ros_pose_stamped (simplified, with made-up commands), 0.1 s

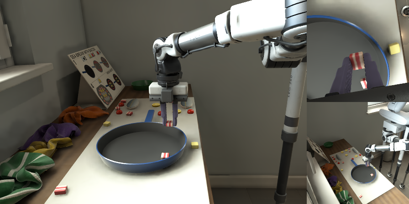R 584 94 89, 1 0 -100, -100 8 -1, 21. Base. Camera 538 806 391, 12 -94 -31, -99 -11 -6
pose: {position: {x: 0.5838, y: 0.0940, z: 0.0885}, orientation: {x: -0.677, y: 0.736, z: -0.003, w: 0.002}}
gripper: {position: 0.0206}
base: {forward: 0.0000, left: 0.0000, turn_left: 0.000}

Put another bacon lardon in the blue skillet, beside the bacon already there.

pose: {position: {x: 0.5806, y: 0.1403, z: 0.0803}, orientation: {x: -0.701, y: 0.713, z: -0.001, w: 0.000}}
gripper: {position: 0.0186}
base: {forward: -0.0001, left: -0.0001, turn_left: 0.000}
